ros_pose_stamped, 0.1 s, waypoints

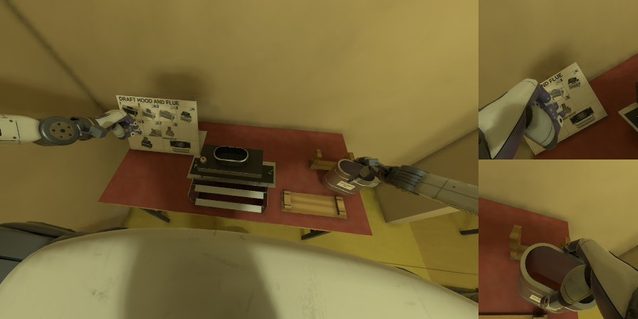R 504 -441 158, 8 25 -96, 95 -31 0, 79, tips 16 0 125, 20 93 125, 3 93 126, -13 93 122, -28 102 103. L 470 430 333, 25 -19 -95, -97 4 -26, 0, tips 21 -44 80, 17 -48 125, 6 -44 74, -10 -40 66, -22 -39 59. Base. Camera 120 8 777, 53 7 -85, 13 -99 0
right_pose: {position: {x: 0.5044, y: -0.4408, z: 0.1584}, orientation: {x: -0.803, y: -0.581, z: -0.108, w: 0.077}}
right_gripper: {position: 0.0787}
right_thumb: {thumb_x: 0.0161, thumb_y: -0.0005, thumb_z: 0.1250}
right_index: {index_x: 0.0202, index_y: 0.0931, index_z: 0.1252}
right_middle: {middle_x: 0.0034, middle_y: 0.0933, middle_z: 0.1257}
right_ring: {ring_x: -0.0130, ring_y: 0.0930, ring_z: 0.1216}
right_little: {little_x: -0.0281, little_y: 0.1024, little_z: 0.1032}
left_pose: {position: {x: 0.4702, y: 0.4295, z: 0.3333}, orientation: {x: -0.676, y: 0.720, z: -0.155, w: 0.026}}
left_gripper: {position: 0.0000}
left_thumb: {thumb_x: 0.0213, thumb_y: -0.0440, thumb_z: 0.0803}
left_index: {index_x: 0.0174, index_y: -0.0478, index_z: 0.1245}
left_middle: {middle_x: 0.0059, middle_y: -0.0435, middle_z: 0.0744}
left_ring: {ring_x: -0.0096, ring_y: -0.0402, ring_z: 0.0662}
left_little: {little_x: -0.0219, little_y: -0.0386, little_z: 0.0594}
base: {forward: 0.0000, left: 0.0000, turn_left: 0.000}

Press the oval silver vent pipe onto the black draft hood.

right_pose: {position: {x: 0.5044, y: -0.4408, z: 0.1734}, orientation: {x: -0.804, y: -0.580, z: -0.105, w: 0.075}}
right_gripper: {position: 0.0638}
right_thumb: {thumb_x: 0.0165, thumb_y: 0.0391, thumb_z: 0.1231}
right_index: {index_x: 0.0199, index_y: 0.0664, index_z: 0.1243}
right_middle: {middle_x: 0.0040, middle_y: 0.0788, middle_z: 0.1242}
right_ring: {ring_x: -0.0124, ring_y: 0.0847, ring_z: 0.1212}
right_little: {little_x: -0.0281, little_y: 0.1021, little_z: 0.1034}
left_pose: {position: {x: 0.4695, y: 0.4300, z: 0.3334}, orientation: {x: -0.676, y: 0.720, z: -0.155, w: 0.026}}
left_thumb: {thumb_x: 0.0208, thumb_y: -0.0451, thumb_z: 0.0807}
left_index: {index_x: 0.0171, index_y: -0.0486, index_z: 0.1252}
left_middle: {middle_x: 0.0059, middle_y: -0.0435, middle_z: 0.0743}
left_ring: {ring_x: -0.0095, ring_y: -0.0402, ring_z: 0.0661}
left_little: {little_x: -0.0224, little_y: -0.0384, little_z: 0.0592}
base: {forward: 0.0000, left: -0.0001, turn_left: 0.000}
